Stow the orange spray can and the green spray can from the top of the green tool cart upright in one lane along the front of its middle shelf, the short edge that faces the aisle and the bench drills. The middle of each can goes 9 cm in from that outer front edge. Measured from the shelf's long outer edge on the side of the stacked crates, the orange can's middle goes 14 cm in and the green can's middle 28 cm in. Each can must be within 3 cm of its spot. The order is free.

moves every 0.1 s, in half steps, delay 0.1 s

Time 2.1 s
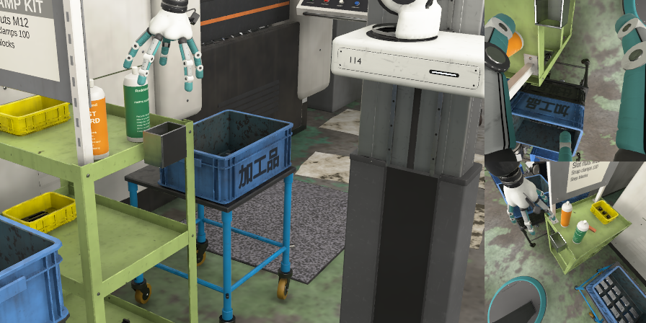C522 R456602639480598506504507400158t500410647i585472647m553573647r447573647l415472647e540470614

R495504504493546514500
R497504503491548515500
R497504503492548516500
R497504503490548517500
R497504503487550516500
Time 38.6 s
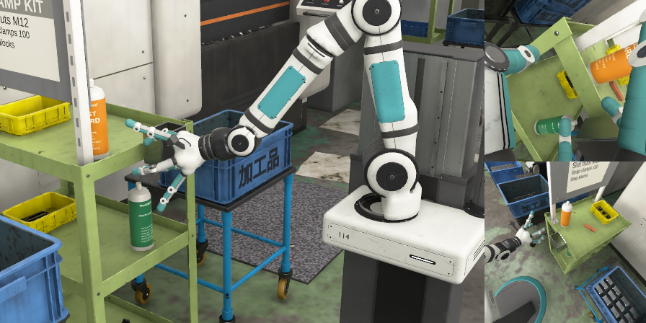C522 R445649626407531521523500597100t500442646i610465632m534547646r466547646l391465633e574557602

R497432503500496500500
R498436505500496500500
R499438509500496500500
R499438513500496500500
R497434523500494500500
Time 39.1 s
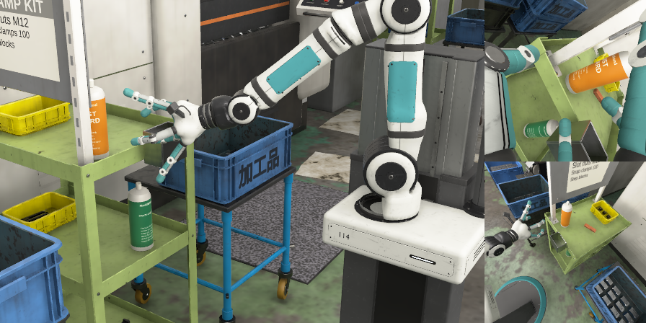C522 R445633628407531518519500598100t500442646i610465632m534547646r466547646l391465633e585557601

R491432536
R488442544500496500500
R487452547500496500500
R486462549500496500500
R483470553500496500500
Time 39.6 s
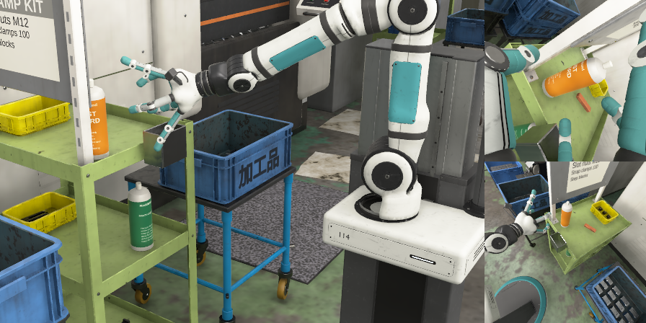C522 R442618638406531514515500599100t500442646i610465632m534547646r466547646l391465633e589557599

R475480554500494500500
R469492550
R462498550500496500500
R457500553501494502500
R457500548
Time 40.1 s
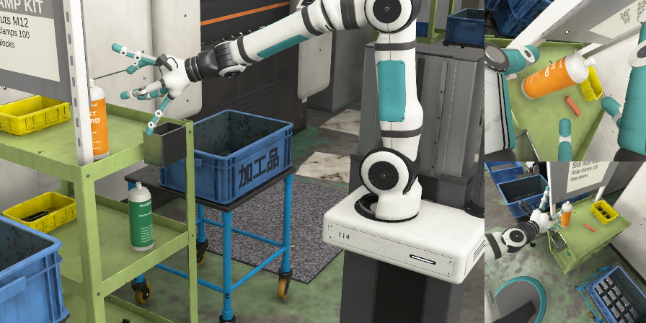C522 R433615654405531509509500600100t500442646i610465632m534547646r466547646l391465633e576557605

R462500539500498500500
R468498528500498500500
R476498521
R486498512500498500500
hold
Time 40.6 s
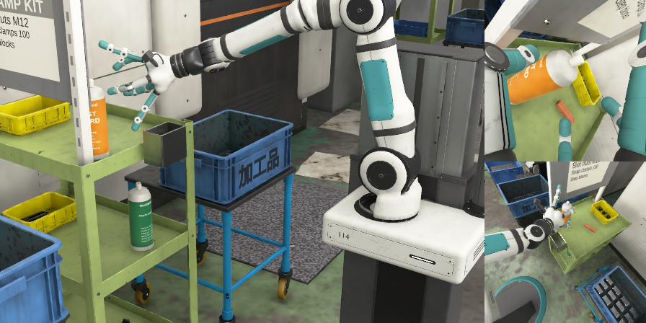C522 R425615661405531507507500600100t500442646i610465632m534547646r466547646l391465633e567559611

hold
hold
hold
R497498499
R493500499
R486502497
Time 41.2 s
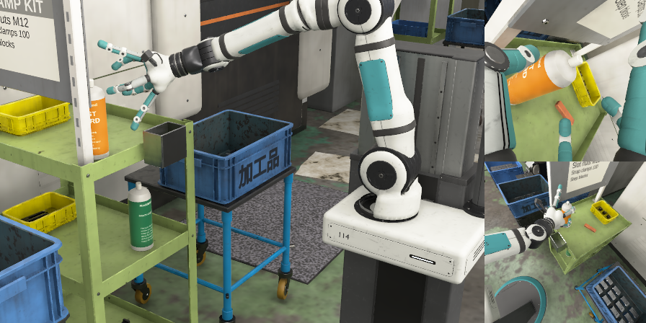C522 R424615661405531507507500600100t500442646i610465632m534547646r466547646l391465633e567559611

R481504497
R477508497
R474512496
R472512496
R473514498
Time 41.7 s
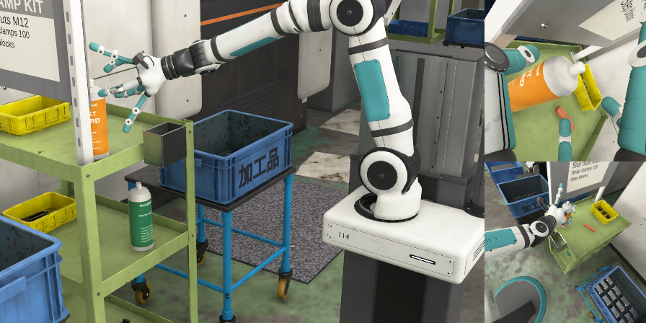C522 R418617661405532507507500600100t500442646i610465632m534547646r466547646l391465633e561561613

R476514499
R478518498
R478520500
R479524502
R481526501
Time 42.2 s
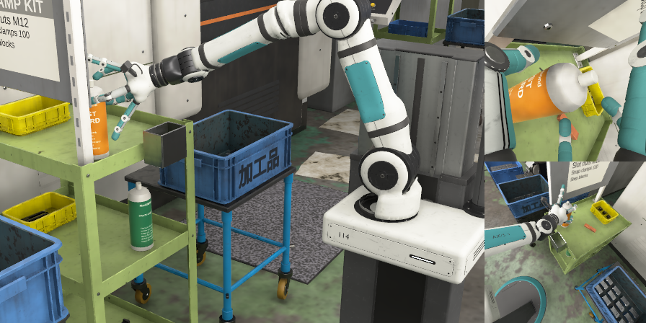C522 R412622661405531507507500600100t500442646i610465632m534547646r466547646l391465633e556563615

R485524500
R489522500
R495518498
R497514499
R500510500
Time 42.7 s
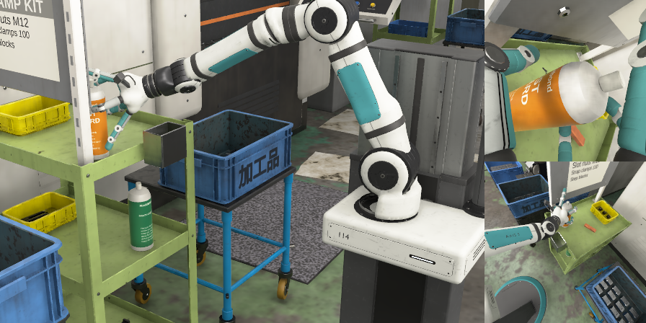C522 R408629661405531507507500600100t500442646i610465632m534547646r466547646l391465633e550566618

R500504500
hold
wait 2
Rt500503500i503499497m498497500r502497500
Rt500505500m497496500r503496500
Rt500505500m497496500r503496500
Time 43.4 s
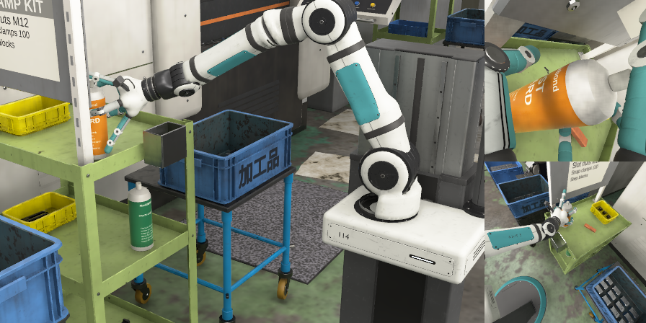C522 R407630661405531507507500600097t500444646i610465632m533546646r466546646l391465633e549566618

Rt500505500m497496500r503496500
Rt500505500m497496500r503496500
Rt500505500m497496500r503496500
Rt500505500m497496500r503496500
Rt500505500m497496500r500501500
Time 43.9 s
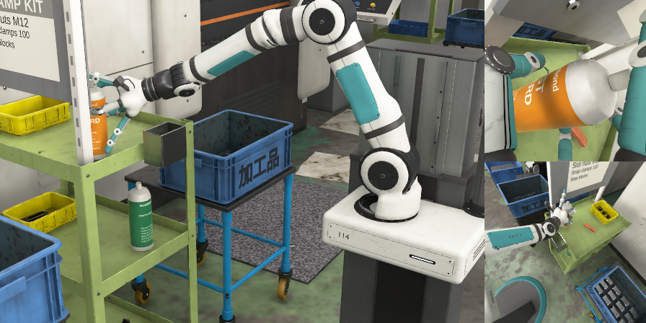C522 R407630661405531507507500600081t500453646i610464632m528539647r470540646l391465633e549566618

Rt500505500m497496500r499501500
Rt500505500m497496500r499501500
Rt500505500m501500500
Rt500505500m501501500
Rt500505500m501501500
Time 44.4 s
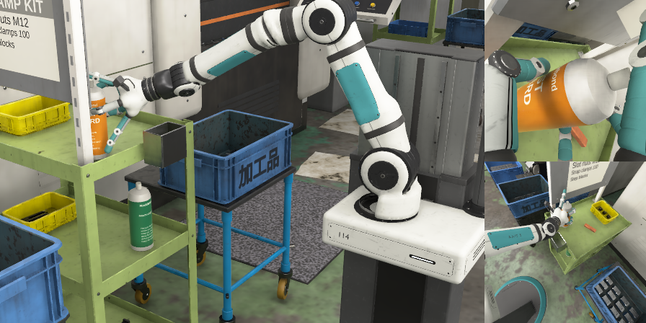C522 R407630661405531507507500600075t500461646i610464632m527538647r470541646l391465633e549566618

Rt500505500
Rt500501500m500499500
Rt500511496i501499499m493490497r507490498l498499498
Rt500522490i499500501m487481493r514481495l501500500
Rt500530484i496501504m483475489r518476491l503501503
Ri493502505m485477490r514477492l505502504
Rt500529485i493502506m488478491r510475492l504501503
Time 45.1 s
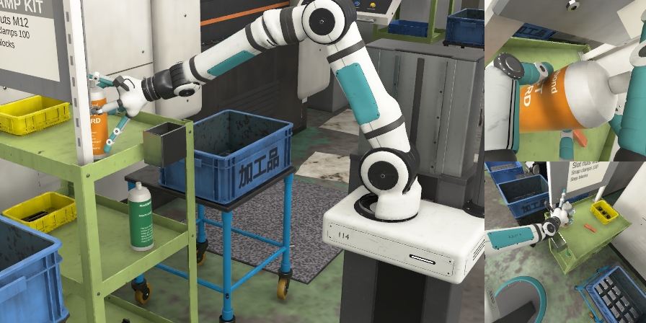C522 R407630661405531507507500600054t500471643i607465634m519528643r479538645l395466636e549566618

Rt500517493i494502505m492489496r509480493l504502503
Rt500509498i494502504l506502504
Rt500510497i496502503m496496500r507487495
Rt500511495i499501501m496494500r506486495
Rt500511496m495492498r507486495
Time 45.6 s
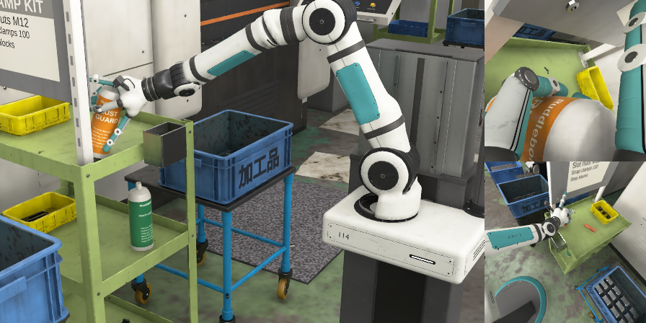C522 R407630661405531507507500600015t500492637i597468642m508512637r488521641l395465636e549566618

R502498499t500508499i502499498m497495500r504489498l506503504
R502496499t500509496m497496499r504488496
R502492499t500512493i501500499m496495498r505487494
R503488501t500514489i497501502m495493495r507484491l506504504
R504482500i495501503r506485492
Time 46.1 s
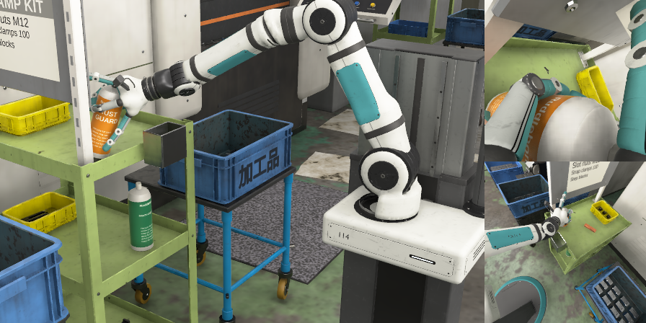C522 R407630661405532507507500600007t500495639i598468641m505507638r491518642l397465637e550566618

R504478498500500500500t500518487i496501502m494490494r507483492l506503504
R504478498
R504480498501500497500t500519487i499501501m494491495r505484494
R504484498t500520485i497501501r504484493
R503488497
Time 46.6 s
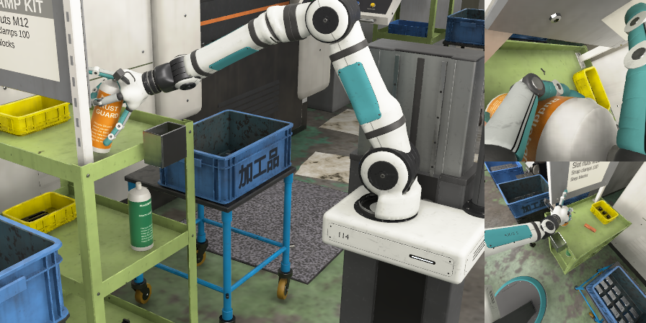C522 R408625662406532507507500600004t500495641i594469643m504506640r494517642l396465636e552565617

R501492497i499500500m495490492r504482491
Ri498501501m495490493
hold
R504496498499500498500t500521483r503483493
hold
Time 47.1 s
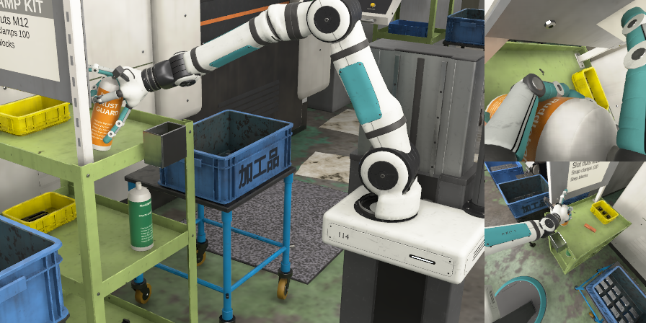C522 R408624661406532507507500600004t500494642i590471645m504506640r494517641l396465636e552565617

hold
Rt500521482m496490493r502482492
hold
hold
hold
Rt500522482m497491494r501482493l506503504
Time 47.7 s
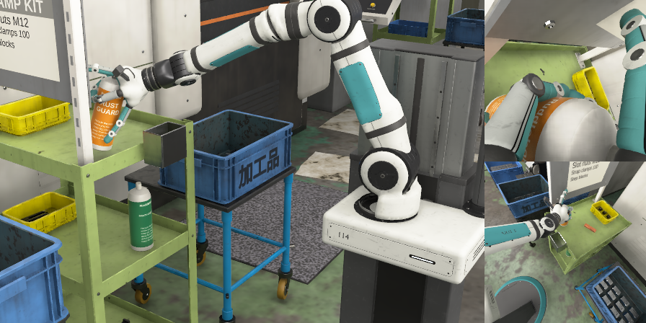C522 R408624661406533507507500600004t500495641i590471645m504505640r493516642l395465635e552565616

hold
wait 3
Rt500522481l506503504
hold
hold
hold
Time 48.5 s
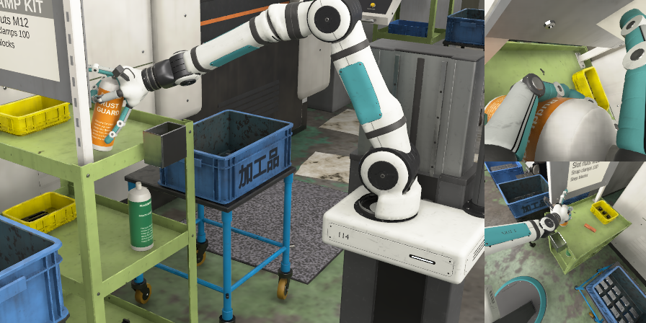C522 R408624661406533507507500600004t500495641i590471645m504505640r492516642l394464633e552565616

hold
Rm497491494l505504504
hold
R502494499500502500500
R504486498501502502500
R505476496500504504500
R507468495500506504500
R513464495500510506500
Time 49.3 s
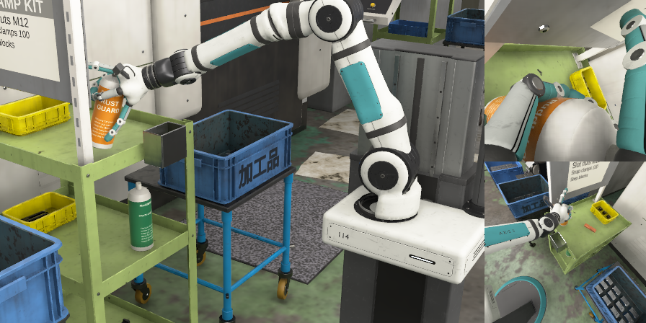C522 R408622661405531509509500600004t500495641i590471645m505505640r491516642l393464633e553564616

R518464492501512508500
R529468486502512506500t500523481m498491495r502484493l505503504
R537472480502512506500
R544478475500510506500
R546484475502510504500
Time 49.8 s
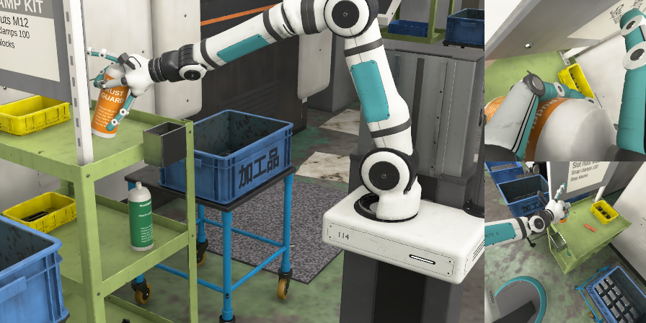C522 R414613659405525519519500598004t500495641i590471645m505506640r491516642l393464633e561561611

R545490473501510502500
R543494469500508500500
R544496465500506500500
R543498463500506500500
R541502463499506498500
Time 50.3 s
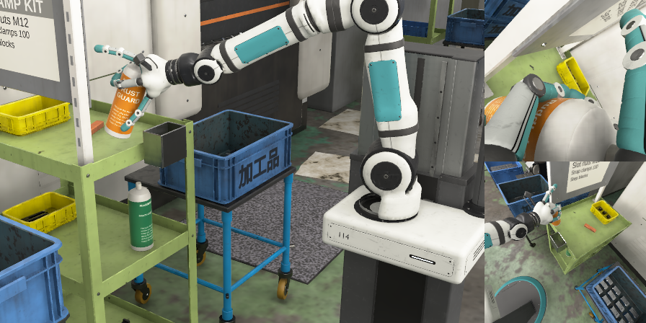C522 R426611651406522526527500596004t500496641i590471645m505506640r491515642l393463632e574558605

R538502467499506498500t500523480m497490494
R535502468
R533502471500502500500
R532506472499502498500
R528514469r503485494
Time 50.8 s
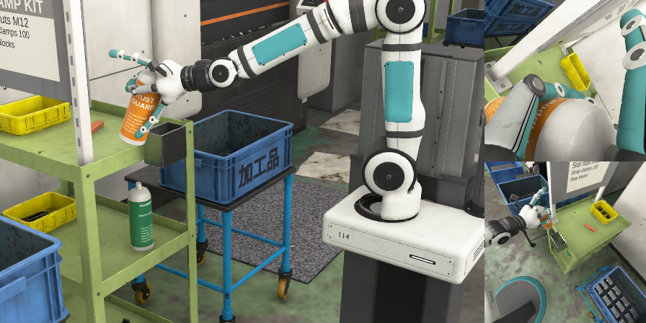C522 R437613642407523531531500595004t500496641i590471645m505506640r491515642l393463632e586557601

R526526468498502496500
R525536466498502496500
R519542468498502494500
R513544475498500494500
R508544484498500494500
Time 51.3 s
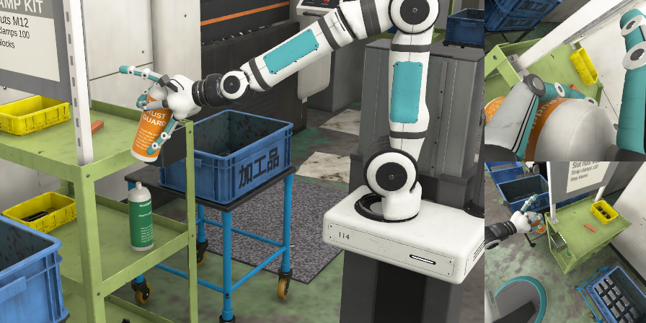C522 R443622633409526532533500594004t500496641i590471645m505506640r491516643l393463632e588557600

R505544491498500494500
R501542497498502494500
R501542497498502494500
R503544497500502494500t500523479
R505546496500502494500
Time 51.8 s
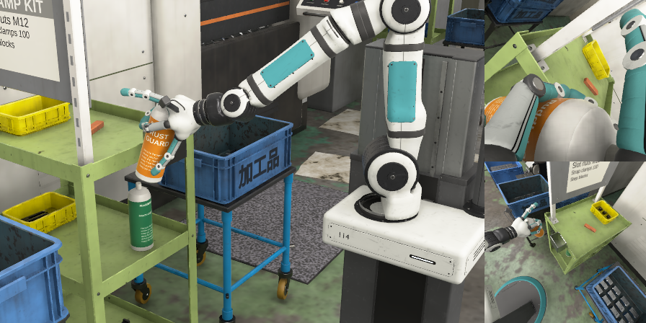C522 R444633631410530532534500594004t500496641i590471645m505506640r491516643l393463632e584557601

R506548498498502494500
R504548500498502494500
R503550501500500494500
R499550498500500494500
R499550498497502493500
